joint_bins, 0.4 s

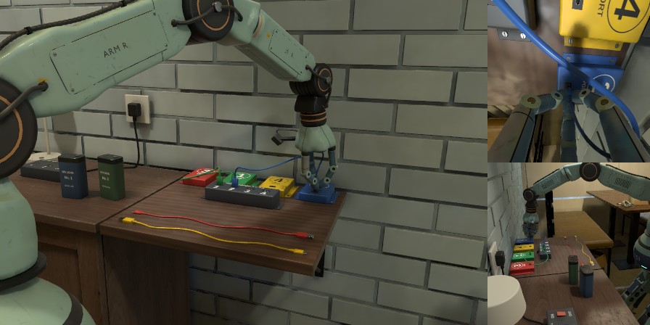R joints 31 53 55 3 55 1, 574 -364 847, 11 -11 -99, 84 -52 15, 0, tips 0 -8 146, 6 7 146, -6 4 145. Torso joints 229. Base. Camera -418 -411 1159, 94 22 -26, 23 -97 1

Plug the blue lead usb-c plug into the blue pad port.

128 129 128 128 127 128 0 128 128 128 128 128 128 128 128 128 128 128 128 128
